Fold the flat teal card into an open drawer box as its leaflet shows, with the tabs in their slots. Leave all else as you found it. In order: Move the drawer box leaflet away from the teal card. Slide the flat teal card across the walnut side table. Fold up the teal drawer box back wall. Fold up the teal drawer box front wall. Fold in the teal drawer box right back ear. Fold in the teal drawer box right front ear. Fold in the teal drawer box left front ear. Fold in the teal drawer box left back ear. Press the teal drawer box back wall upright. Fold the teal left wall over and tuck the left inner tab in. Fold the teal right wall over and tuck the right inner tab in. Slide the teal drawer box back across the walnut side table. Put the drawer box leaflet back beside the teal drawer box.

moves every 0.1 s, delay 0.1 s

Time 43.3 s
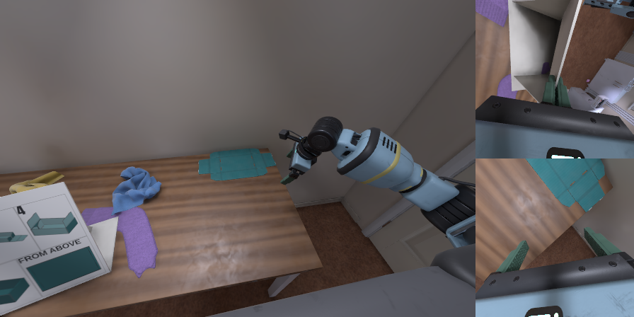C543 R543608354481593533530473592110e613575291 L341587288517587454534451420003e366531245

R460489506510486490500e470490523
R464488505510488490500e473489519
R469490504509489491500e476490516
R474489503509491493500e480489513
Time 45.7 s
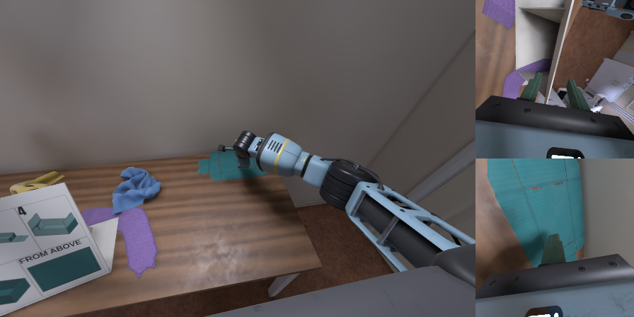C543 R501631389492584553488446583000e562576308 L339577294517587454533450420049e374528257

R500500501
hold
R500502500
R498515499
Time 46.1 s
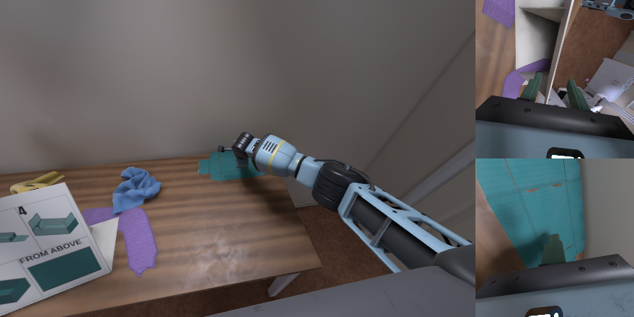C543 R500632391492584554488446583000e559576307 L339577294517587453533450420049e374528257

R497532497
R498535497
R500525499
R500512500
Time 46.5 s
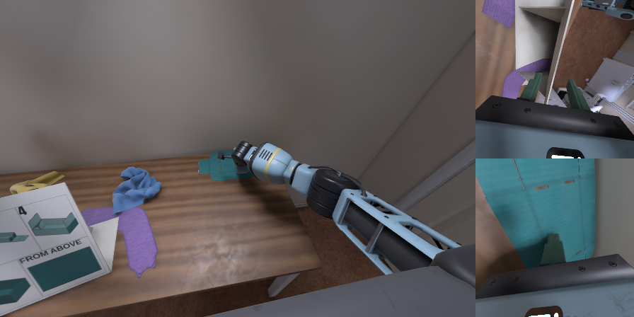C543 R500643390492584554488446583000e555580305 L339577294518587453533450420049e374528257

R501508500
hold
L500501502
R501507499 L501500502500500500504
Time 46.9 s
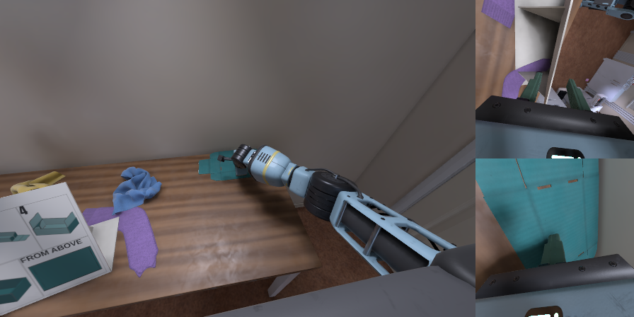C543 R500645391491583554488445583000e554581305 L339577294518587454533450420049e374528258

R501506495497500499500 L512494503501500500500
R501505488494500499500 L525486504503501501497
R501505479492500499500e511499502 L535482504504502501500
R502505468490500498500 L541482502504502501500
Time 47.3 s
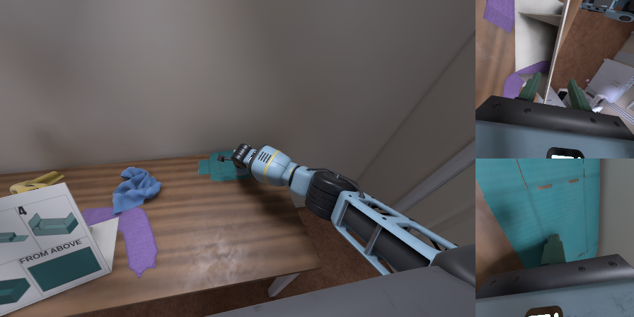C543 R500644389492585552487447584000e556581305 L344574295517588455533452419053e372524252

R503506461490500498500 L544485501503501501500
R503506459490500499500 L545487499503501500500e491497479
R503506460490500499500 L546490497504501500500e490503482
R503506459490500498500 L546493495504501500500e493500484
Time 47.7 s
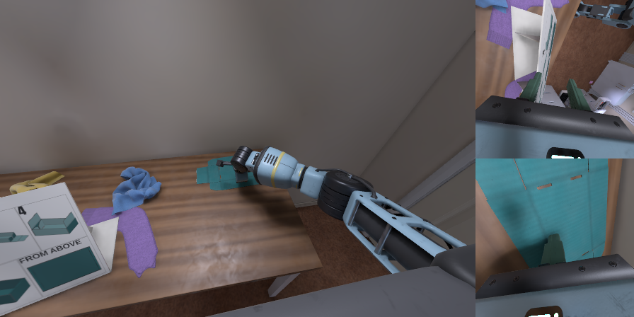C543 R500644375493591542486458590000e564582305 L363568295514590459532457415051e368518242

R503506459489500498500 L546496494504501500503e496497488
R503506459489500498500 L546499494503501500500e498496491
R503506459490500498500 L547502493503502500500e498500495
R503506459490500499500 L546504492503502500500e499500497
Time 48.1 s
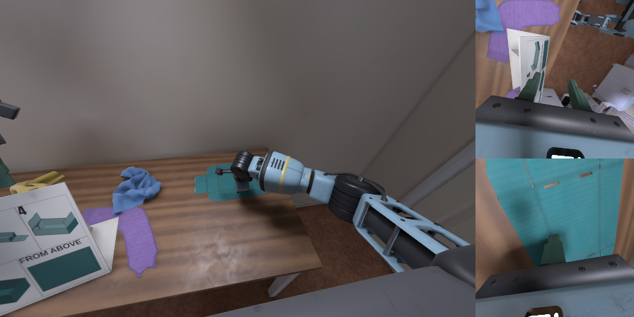C543 R501645359495595530486470594000e570583304 L383566293512593465531463412054e366518236

R504505460490500499500 L545507492504501500500
R503505459490500498500 L546508492504501500500e500503503
R503505460490500498500 L546510491503501500506e501504507
R503505459490500498500 L544513492503501500500e503500508
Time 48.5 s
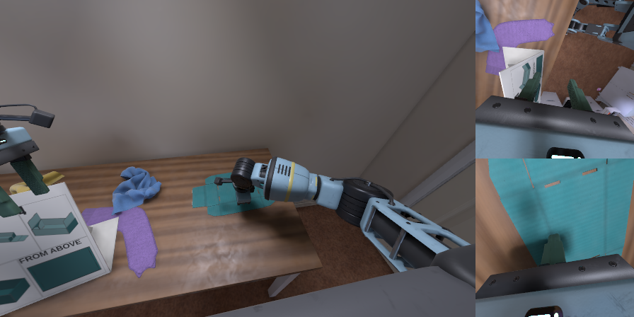C543 R502645342497598518485481597000e575586302 L403568289510595470529469409054e366518236

R503504459490500498500 L544515492504502501497
R503504459490500498500 L544516492504502501500
R504504460490500498500 L544516493504501500500
R503504460491500499500 L543518494503501500500e512494520
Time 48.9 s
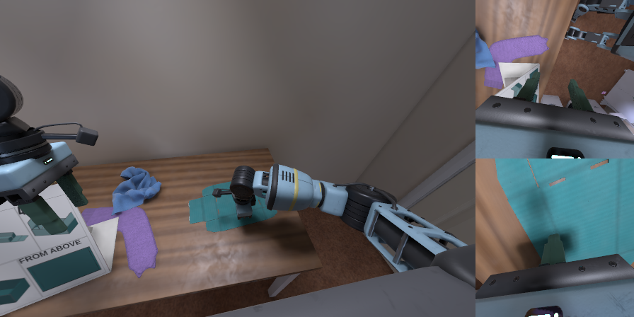C543 R503645325499600505485495599000e578588300 L422574285507597476527475407057e368517240

R503504460491500499500 L542520494503502500500e516492523
R503503460490500498500 L542521494504502500500e520493526
R503503459490500498500 L542523496504501500503e522494528
R503504459491500498500 L541523497504501500500
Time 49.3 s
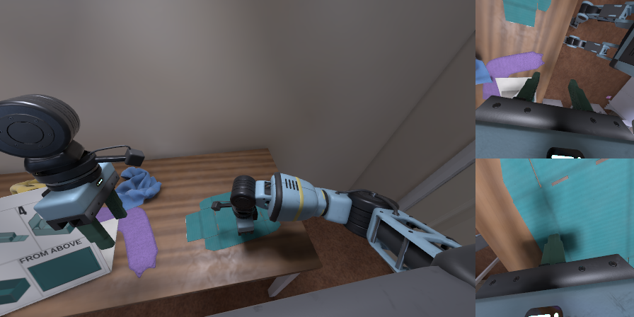C543 R504645309501600493485507599000e579591298 L441583283505598481525480405057e375514251

R503499467492500499500 L541524498504502500500
R502489482 L540525499504502501500
R501482501495500499500 L539526500504501501500e536502533
R499483517491500498500 L539527502504501500500e539502531
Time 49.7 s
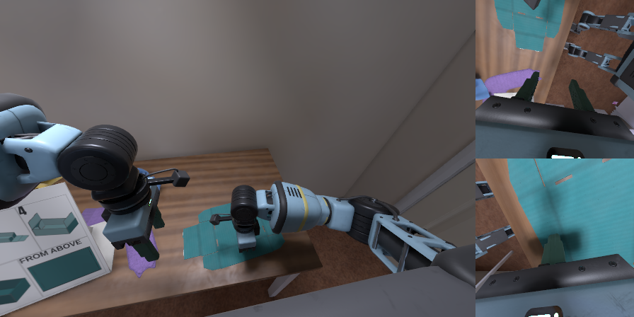C543 R505644296502599483485517597000e580594296 L458593282504599486523486404060e388513265

R498488526487500498500 L538528503503502500505e542506530
R498490530486500498500e483487512 L537529504504502500500e542510528
R498493530486500498500e480484513 L537529506504501500500e542512525
R496495530486500498500e475484512 L536529507504501500500
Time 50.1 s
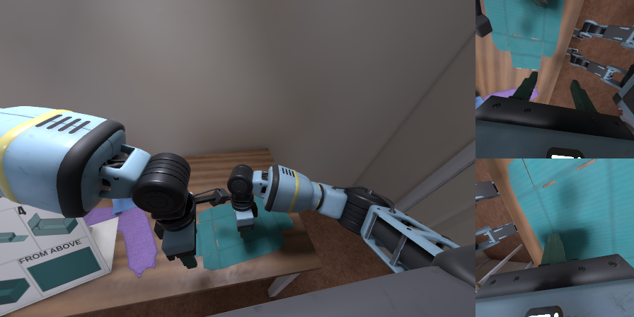C543 R505637306505594467486534593000e575589300 L475605282502600492520491402065e406515278

R497500529486500498500e471486510 L534530509504502501500
R497503529488500498500e467488507 L531528510504502501500
R497505525490500498500e466491504 L530528511504501500500
R498504514494500499500e478495501 L530529513504501500500
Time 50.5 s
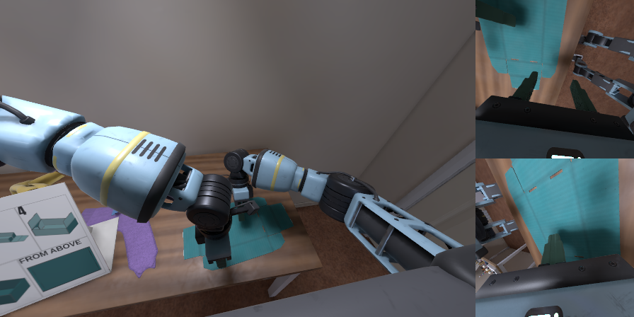C543 R503637319508585448487553584000e563583305 L490617286500600497518497402065e424522286

L530530515504502501500
L531530517504502501500
L527529516504501500500
L515517510503501500500
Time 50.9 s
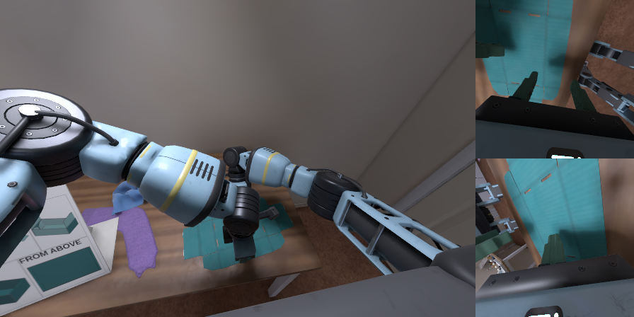C543 R502637322509582443487558581000e557581305 L503630292499600502516502401065e440532291

L504505504
R500500500
hold
R499502499500498500500 L500503499500498500500
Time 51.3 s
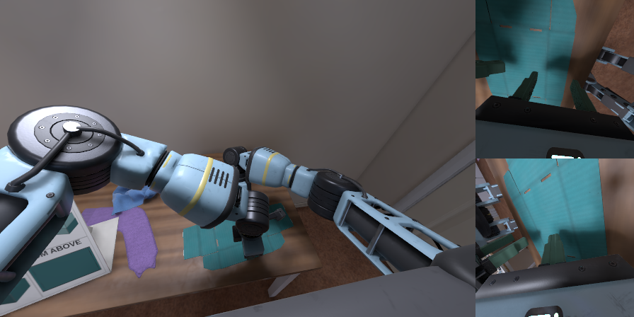C543 R503637322509582443488557581000e557581305 L507635295499600505515505401065e444536291

R494510493500492500500 L498516496500492500500
R490518489500488500500 L497528494500488500500e498528502
R493521492500492500500 L498529495500491500500e497532502
R498519498500497500500 L499522499e497525501
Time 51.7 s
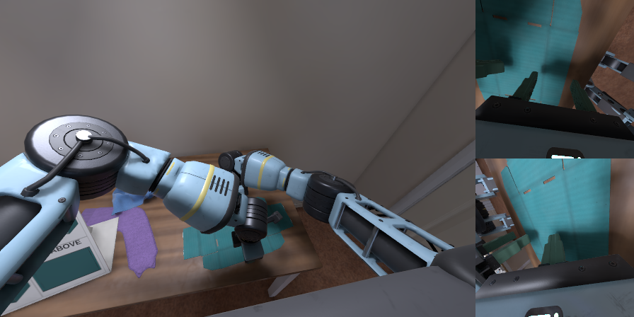C543 R500642320514582444480557579000e552583304 L506641294498600505525505403065e444542291

R501512500 L500512500500500500500e498514500
hold
L500502501
R501509500
